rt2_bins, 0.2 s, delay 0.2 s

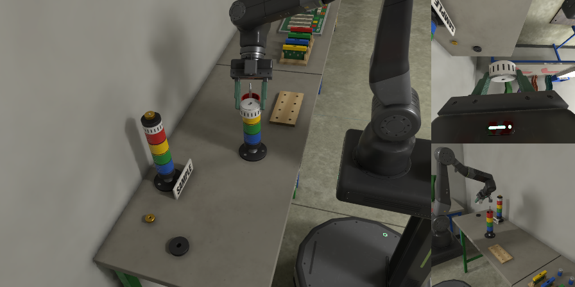R 431 111 308, -12 68 -72, -98 -17 0, 57. Base. Camera 200 856 911, 31 -66 -69, -94 -34 -10

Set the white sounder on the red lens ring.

0 136 103 137 128 128 145 145 128 128 128
